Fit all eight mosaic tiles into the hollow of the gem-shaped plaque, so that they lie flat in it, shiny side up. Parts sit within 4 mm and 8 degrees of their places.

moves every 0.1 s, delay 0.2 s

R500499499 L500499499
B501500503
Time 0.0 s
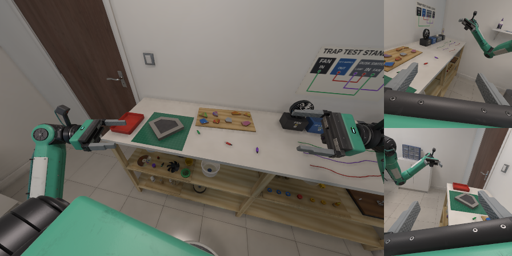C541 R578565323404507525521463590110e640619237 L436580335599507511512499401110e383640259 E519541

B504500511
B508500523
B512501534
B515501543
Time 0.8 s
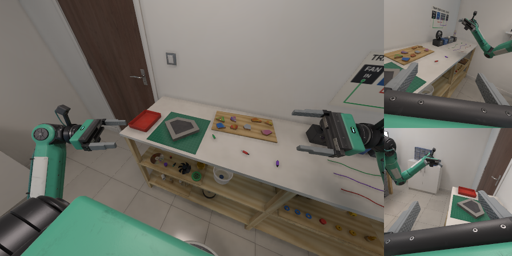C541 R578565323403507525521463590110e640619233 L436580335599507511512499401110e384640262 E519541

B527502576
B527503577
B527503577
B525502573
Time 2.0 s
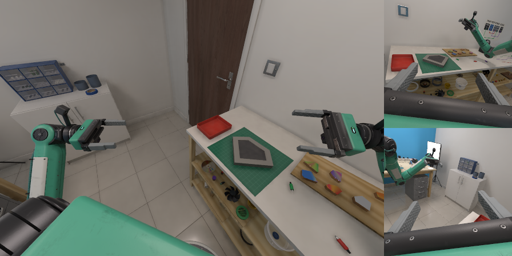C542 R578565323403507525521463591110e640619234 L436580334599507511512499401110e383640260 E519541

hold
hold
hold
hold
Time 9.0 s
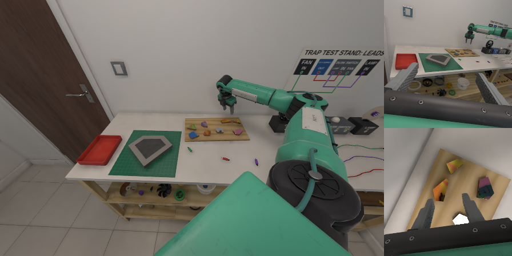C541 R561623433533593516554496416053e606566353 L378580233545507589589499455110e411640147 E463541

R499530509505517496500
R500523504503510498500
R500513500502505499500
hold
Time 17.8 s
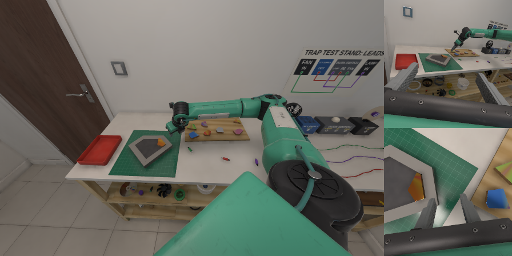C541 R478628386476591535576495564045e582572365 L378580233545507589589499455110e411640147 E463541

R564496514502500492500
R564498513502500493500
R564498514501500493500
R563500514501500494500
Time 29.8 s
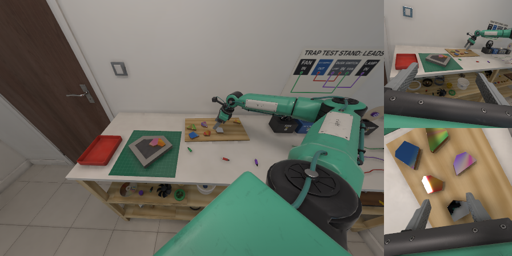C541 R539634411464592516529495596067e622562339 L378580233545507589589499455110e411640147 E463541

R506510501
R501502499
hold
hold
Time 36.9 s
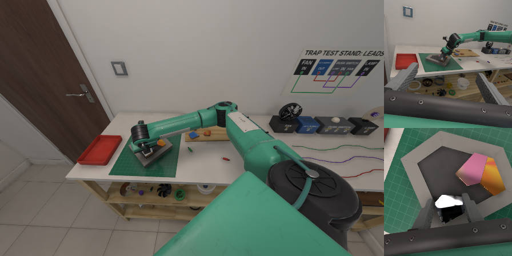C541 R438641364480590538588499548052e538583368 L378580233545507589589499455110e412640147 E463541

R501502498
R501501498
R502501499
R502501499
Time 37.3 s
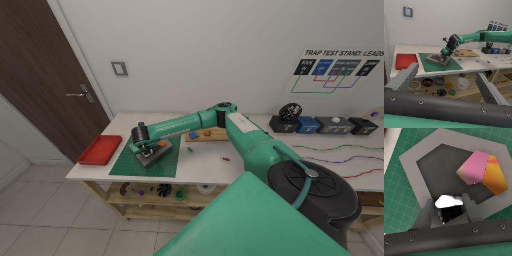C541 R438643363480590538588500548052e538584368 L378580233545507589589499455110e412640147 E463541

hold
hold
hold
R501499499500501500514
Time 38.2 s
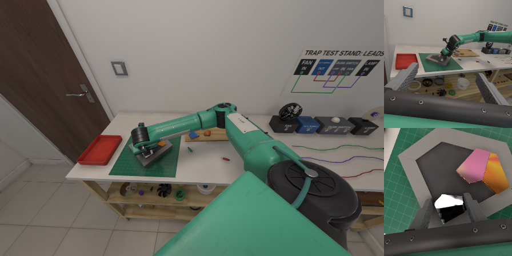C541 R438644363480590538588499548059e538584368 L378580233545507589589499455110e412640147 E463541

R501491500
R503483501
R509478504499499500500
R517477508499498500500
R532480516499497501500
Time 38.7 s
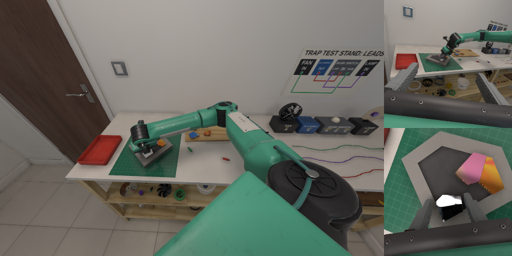C541 R439639363480590538588500548059e539583368 L378580233545507589589499455110e412640147 E463541

R546484523498495502500e555487501
R553486526499494501500e562484498
R555488527500494499500
R554490527500494497500
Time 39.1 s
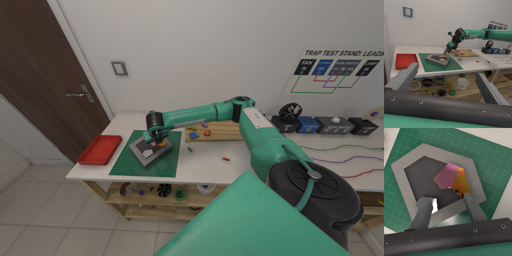C541 R454631372476591534585502553059e555577370 L378580233545507589589499455110e412640147 E463541

R554491528501494495486
R554493528503494493500
R555494528504494492500e542488484
R556496527504494492500e540488482
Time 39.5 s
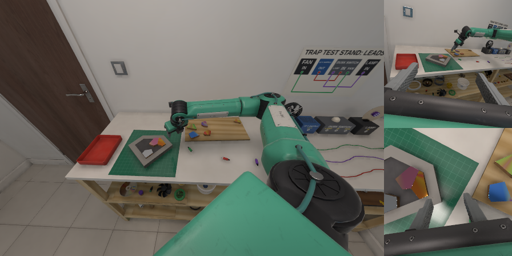C541 R478626384478592534579496561047e580571366 L378579233545507589589499455110e411640147 E463541

R556498528504493492500e537489481
R556499528504493491500
R555499527503494491500
R556500527503493491500
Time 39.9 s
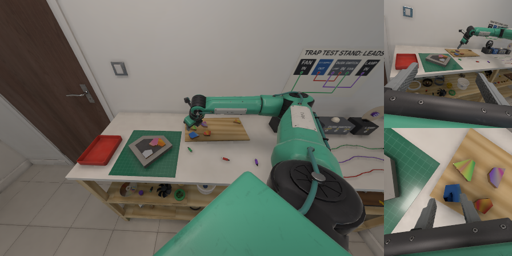C541 R502626397486592537571483569045e599566358 L378580233545507589589499455110e411640147 E463541

R556500528503493492500
R555500528502493493500
R554501527501493494500
R553503526499493498500
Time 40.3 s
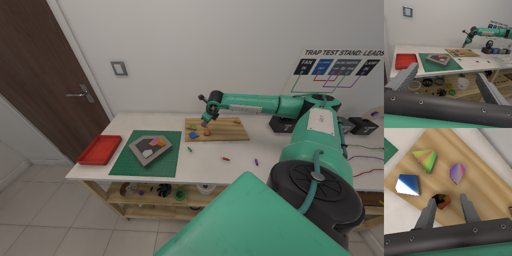C541 R527626410493591540560472575045e612564348 L378580233545507589589499455110e411640147 E463541

R552505525497492503500
R551506525494491508500
R549507524493491512500
R548508524493491514500
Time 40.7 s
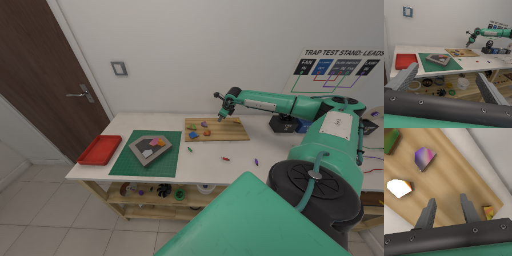C541 R550628422488593535551475582045e621562340 L378580233545507589589499455110e411640147 E463541

R547510523494492514500
R544511522495493512500
R539512519496494509500
R527514513498496505500
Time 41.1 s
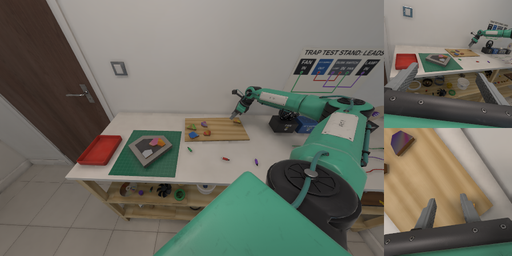C541 R571633434465591522543495590045e624561337 L378580233545507589589499455110e411640147 E463541

R516514507500498502500
R506508502
hold
hold
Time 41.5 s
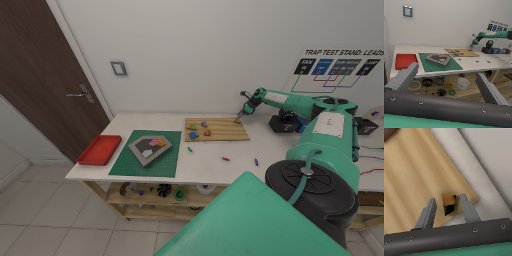C541 R582639439457589517538501592045e619564341 L378580233545507589589499455110e411640147 E463541

R500498499
R500499499
R497504500
R495510501500501500500
R495512501
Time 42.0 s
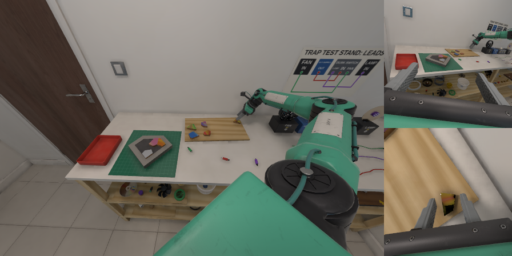C541 R582640439458589517538500592045e619564341 L378580233545507589589499455110e411640147 E463541

R497511500
R498509499
R500506499
R500502499
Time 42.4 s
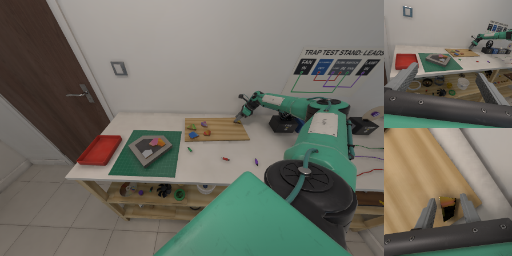C541 R580645440458589518539500592045e617566343 L378580233545507589589499455110e411640147 E463541

hold
R500499499500500500475
hold
hold
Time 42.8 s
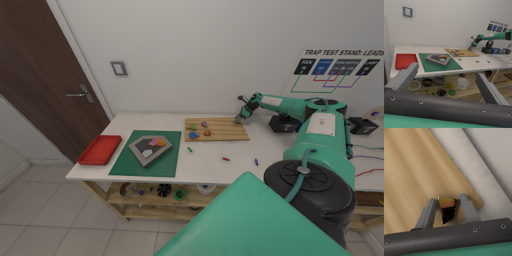C541 R580647440458589518539500592045e617567344 L378580233545507589589499455110e411640147 E463541

hold
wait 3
R500498498
R499498498
hold
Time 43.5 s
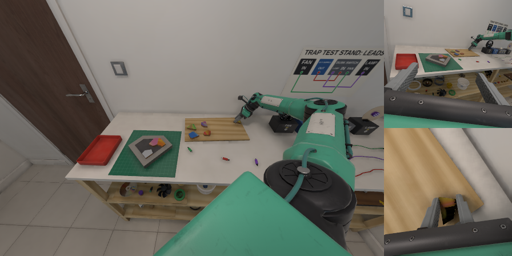C541 R580647440458589517539501592031e617567344 L378580233545507589589499455110e411640147 E463541

R499498499
hold
hold
R495485496501501500500
R487473493501502498500
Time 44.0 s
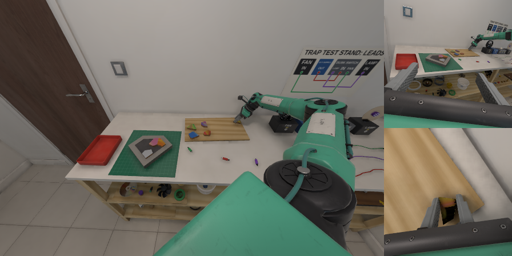C541 R579647440458589517539501592031e617567344 L378580233545507589589499455110e411640147 E463541

R473471486503503494500
R457475480505504491500
R449479477506505488500
R449483477507506486500
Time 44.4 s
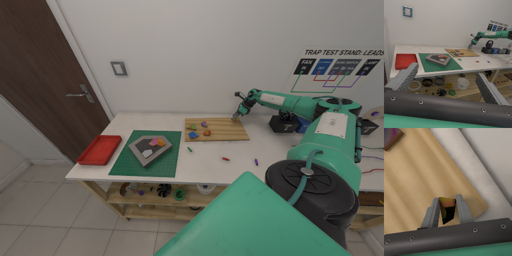C541 R570637436464591522543494590031e620563340 L378580233545507589589499455110e410640147 E463541

R449485477507507487500
R448487476507507488500e485501516 Le500500499
R448490476506506491500
R446490476505506496500
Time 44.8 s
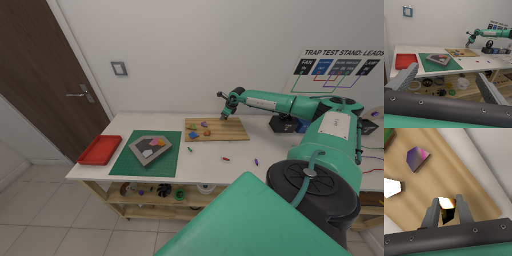C541 R548630426485593535548476584031e621563340 L378580233545507589589499455110e411640147 E463541

R444494474501505501500
R443495474499504504500
R443496474498504506500e471502522
R442497472498504507500
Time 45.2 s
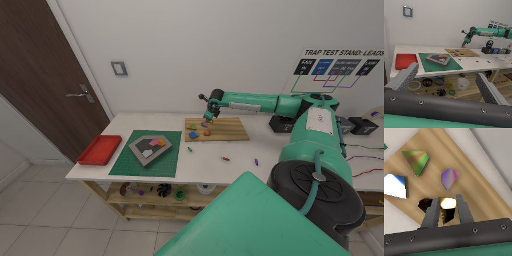C541 R523627415493591541553469579031e611564349 L378580233545507589589499455110e411640147 E463541

R441497473498503508500
R443498473497503507500
R442498473497504507500
R442500473497504508500e459506518
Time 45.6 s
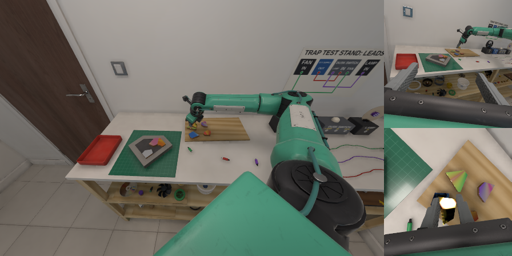C541 R498626403485591538561478576031e598566358 L378580233545507589589499455110e411640147 E463541

R442502473496503508500e458506516
R442503473496502509500e455507514
R442505473496502509500
R442506474497503508500
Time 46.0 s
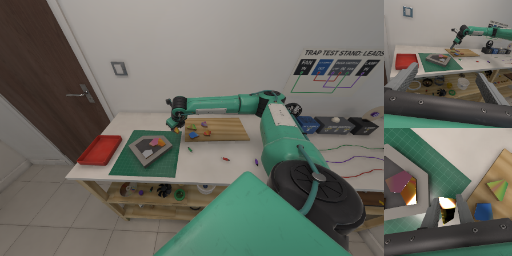C541 R472627391477591534567489574031e580569366 L378580233545507589589499455110e411640147 E463541

R444508474498503506500
R445509475499502504500
R450511477500502503500e449509501
R455512479501502502500e452509498
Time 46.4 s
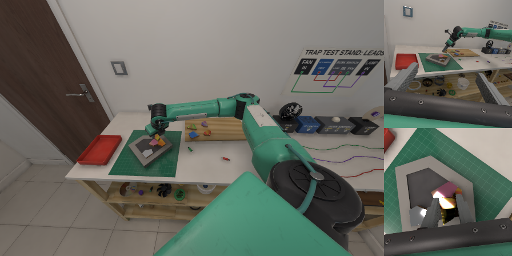C541 R446630379469590531570499571030e558574370 L378579233545507589589499455110e411639147 E463541

R469513485501502501500
R483514490
R494509496
hold
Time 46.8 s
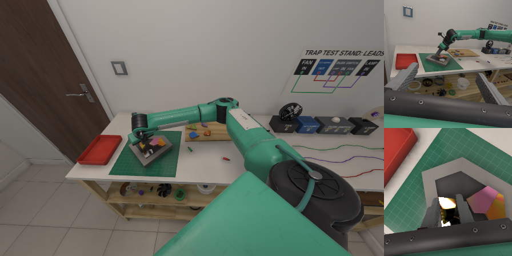C541 R429636371469589533573500569031e539578369 L378580233545507589589499455110e412640147 E463541

R501499500
hold
hold
hold
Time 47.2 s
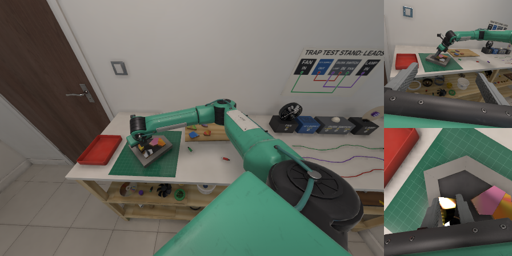C541 R427638370468589533573500569031e536580369 L378579233545507589589499455110e411640147 E463541

R502499500
R503499500
hold
hold
hold
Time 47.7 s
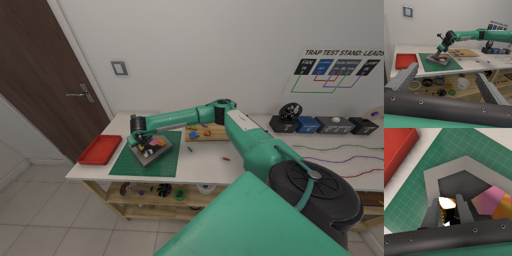C541 R428638370468589533573500569031e537580369 L378580233545507589589499455110e411640147 E463541

R501500501499500499500
R501500501496500498500
R501500500495500499500
R501502500
R502504500
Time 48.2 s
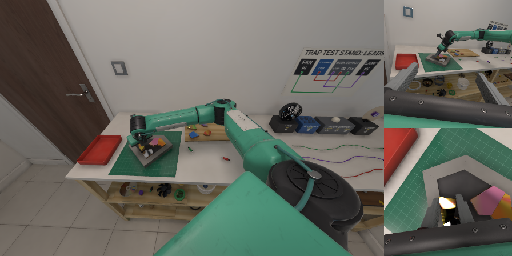C541 R428638371470590530573501569031e536580369 L378580233545507589589499455110e411640147 E463541

R502504499
R501503499
R501503500
R501503499
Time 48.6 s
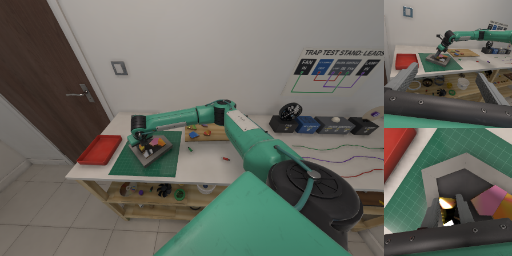C541 R428640371470591528573503569031e536581369 L378580233545507589589499455110e411640147 E463541

R502502497
R502501497
R502501499
R501501499
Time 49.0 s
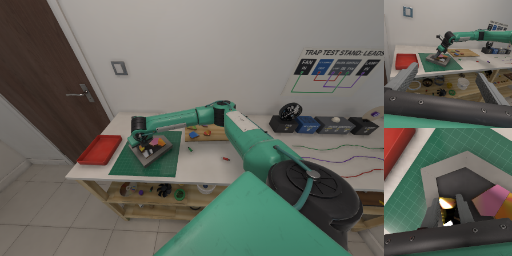C541 R428641370470591528573503569031e536581368 L378580233545507589589499455110e411640147 E463541

hold
hold
R501499500
hold
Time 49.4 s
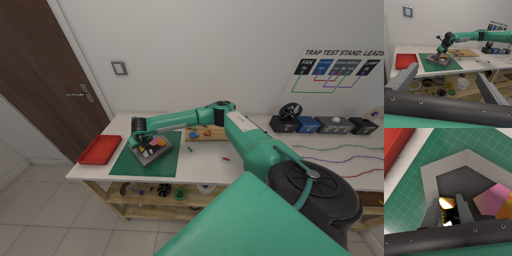C541 R428642370470591528573503569031e536582368 L378580233545507589589499455110e411640147 E463541

R501499500500500500514
R501499500500500500507
hold
hold
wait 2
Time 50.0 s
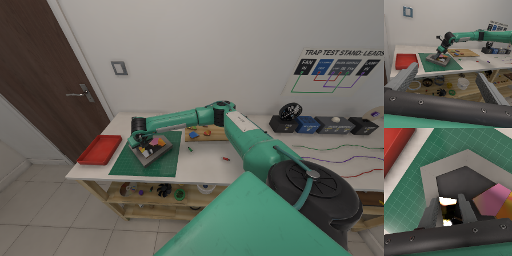C541 R428642370470591528573502569038e536582368 L378580233545507589589499455110e411640147 E463541

R502491499
R502483500500501500500
R507477502499504501500
R514474505497507502500
R528474511494514503500
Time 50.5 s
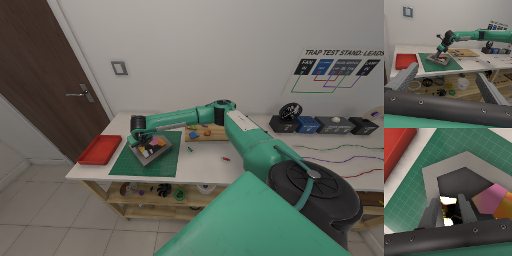C541 R428638370470591529573502568038e536580369 L378580233545507589589499455110e411640147 E463541

R541477517493521505500e538490503
R547482519494525507500
R546487518495527508528
R544493517495528507500
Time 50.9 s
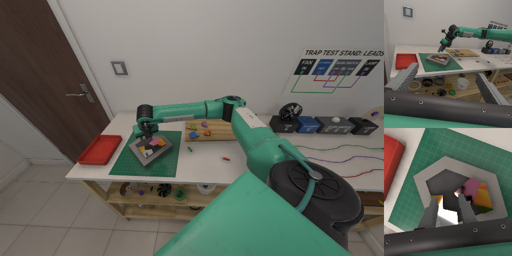C541 R440628375472592528585511551038e548576370 L378580233545507589589499455110e412640147 E463541

R541496517494529507500
R540498516494529507500
R541500516494529507500e531497493
R542501516495530507500
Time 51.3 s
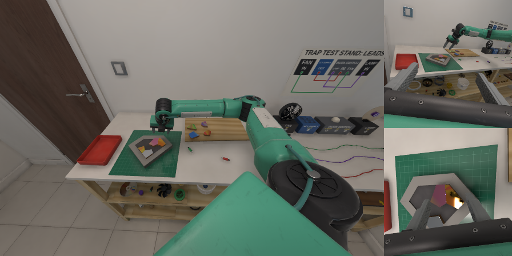C541 R459624383474591532596525509066e566576369 L378580233545507589589499455110e411640147 E463541

R541502516494530507500
R541505516491529505500
R540508516488527502500
R539512515484525498500
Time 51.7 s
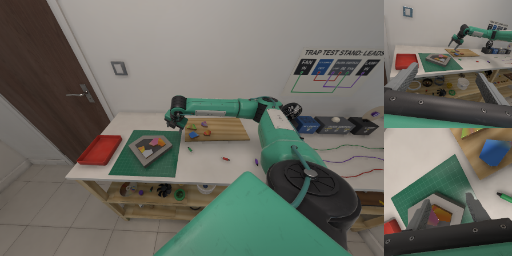C541 R476625391479591535586534463066e581576365 L378580233545507589589499455110e411640147 E463541

R537514515480523496500
R534518513480520495500
R529520511483516494500
R520521507489512495500
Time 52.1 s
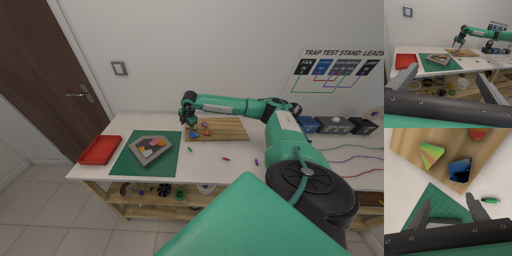C541 R494630398492598517564518426066e588576362 L378580233545507589589499455110e411640147 E463541

R511520504495508497500
R505511501
hold
R500499499
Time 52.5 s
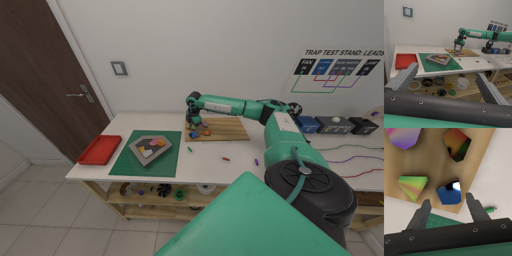C541 R503639402500600500549500413066e587578362 L378580233545507589589499455110e411640147 E463541

hold
hold
hold
hold
R500499499
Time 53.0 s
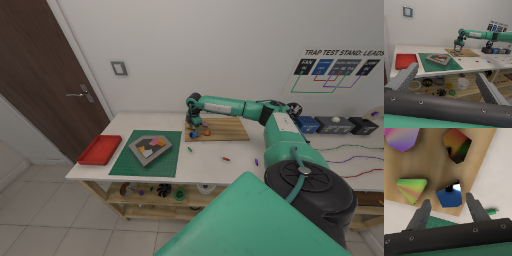C541 R503640402500600500549500413066e587579362 L378580233545507589589499455110e411640147 E463541

hold
R500499499
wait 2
R501505499500501500500
R502511499
R502513499
R501512500e497501501
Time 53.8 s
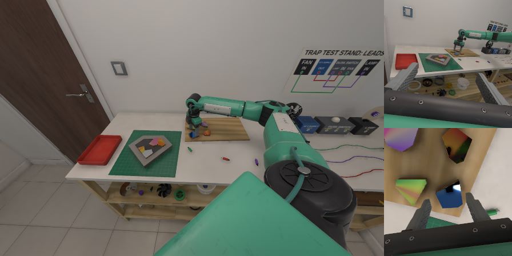C541 R503642402500600500548500412066e586579362 L378580233545507589589499455110e411640147 E463541

R501509500
R500505499
R501503499
R501501499
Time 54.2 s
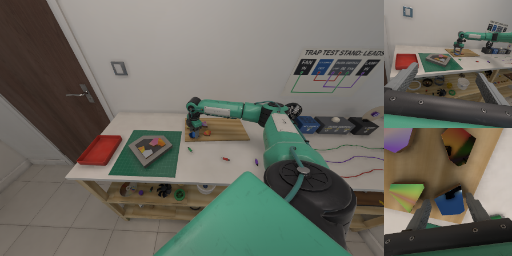C541 R503647402501600500548500412066e586580362 L378580233545507589589499455110e411640147 E463541

hold
hold
R500499500500500500475
hold
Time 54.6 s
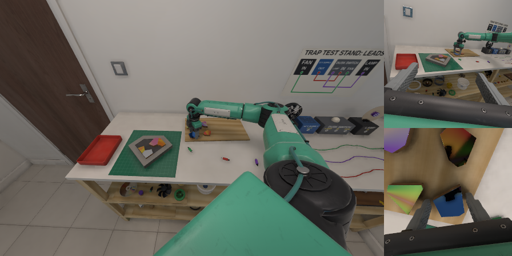C541 R503648402500600500548500412066e586580362 L378580233545507589589499455110e411640147 E463541

hold
hold
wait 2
R497485498501497501500
R492471496504494502500
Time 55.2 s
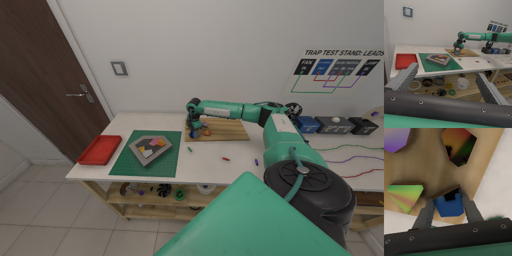C541 R503648402501600500548500412051e586580362 L378580233545507589589499455110e411640147 E463541

R480467493511488503500
R468468490518482505500
R461474488521479506500
R459480488521477505500
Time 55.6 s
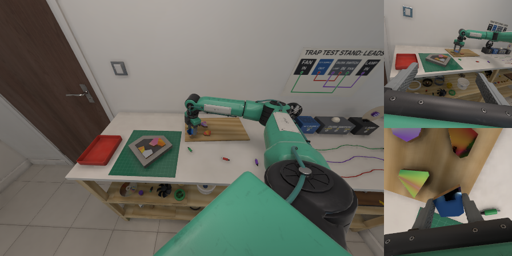C541 R498638401497600508557508418051e586578362 L378580233545507589589499455110e411640147 E463541

R458486487516475502500
R455489486512472499500e475501509
R455493486509471496500e467498511
R454495486507471494500
